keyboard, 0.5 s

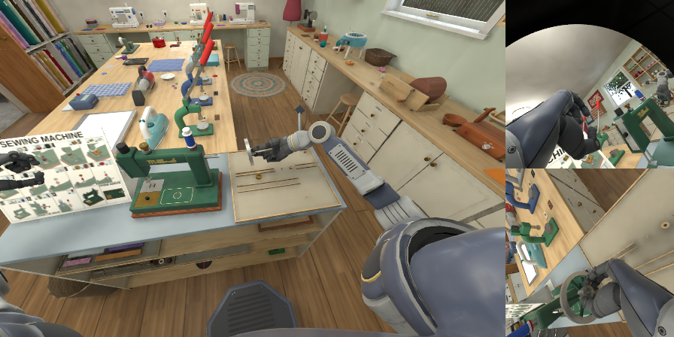R 7 435 453, -98 13 -15, 2 83 55, 17, tips 14 31 124, 24 62 126, 5 62 126, -10 43 56, -22 42 51. L -569 351 298, 68 41 61, -29 91 -29, 12, tips 17 -28 106, 17 -66 108, 6 -43 74, -10 -40 66, -21 -39 59. Base. Head -11 50. Camera 624, 0 77 64, 100 0 0

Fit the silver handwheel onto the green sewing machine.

R> a61 r5 s22 k4 e3 j7 x15 index 0 -1 -1
